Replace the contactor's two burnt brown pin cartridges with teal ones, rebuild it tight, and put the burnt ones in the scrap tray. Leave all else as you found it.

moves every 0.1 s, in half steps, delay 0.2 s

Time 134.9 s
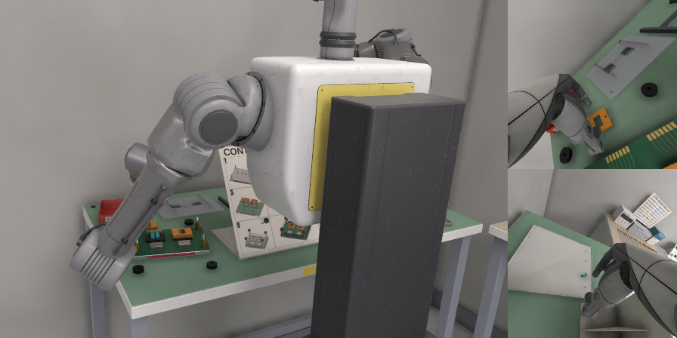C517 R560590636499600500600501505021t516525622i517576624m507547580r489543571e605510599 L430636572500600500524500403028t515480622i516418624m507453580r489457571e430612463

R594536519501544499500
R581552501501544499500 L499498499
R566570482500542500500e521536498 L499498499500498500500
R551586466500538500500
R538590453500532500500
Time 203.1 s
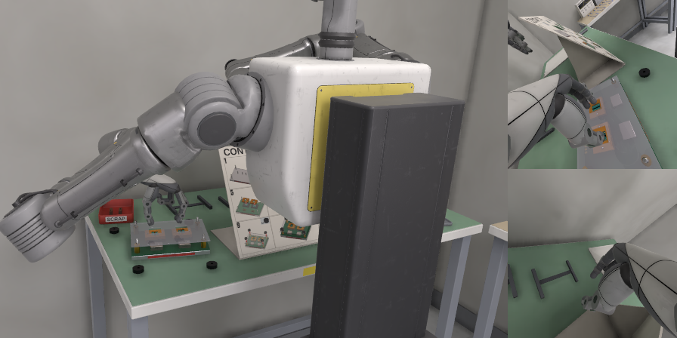C517 R505590604500600500546500589024t514523634i516579635m507547580r489544571e570505599 L447624542501600500410501457056t513485634i526413635m507413635r489457571e405590450

Lt497517501i493481501m499534472
Lt497521499i493479499m500534454
Lt498516498i494486497m503520461
hold
Lm500502492
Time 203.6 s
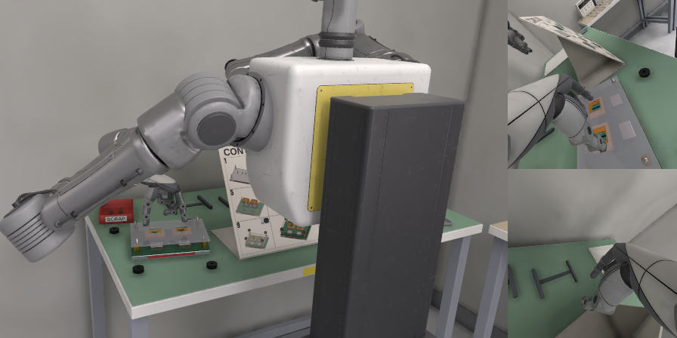C517 R505590604500600500546500589024t514523634i516579635m507547580r489544571e570505599 L447624542501600500410501457065t510502635i520393636m506447606r489457571e405590450

Lt500501500m500500494
Lt500499500i499501500
R496504496500502500500 L503494497t501495500i500504501
R485510489 L503488491t502491501i500508501
R471520481500504500500 L496486480500498500500t502490501i500510501
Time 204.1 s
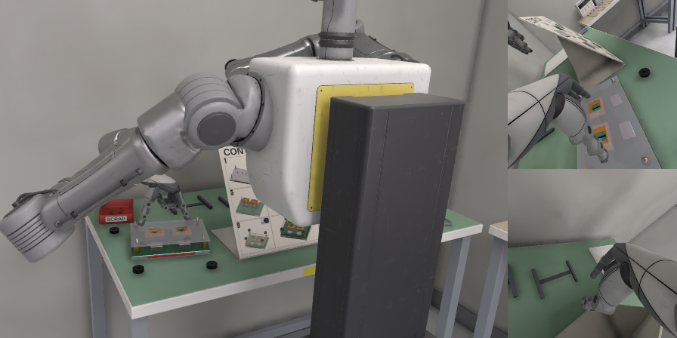C517 R505590604500600500546500589024t514523634i516579635m507547580r489544571e570505599 L447624542501600500410501457073t509510633i516388634m507453581r489457571e405590450

R457528473500504500500 L490488466500496500500i500510500e498496470
R442538465500506500500 L486490451500496500500i500510500
R432544459500506500500 L486492438500494500500t501498498i500510500
R426548456501506501500 L483494430500494500500t501495499i500510500
R426548456500508503500 L482498426499494501500t502491500i500511500
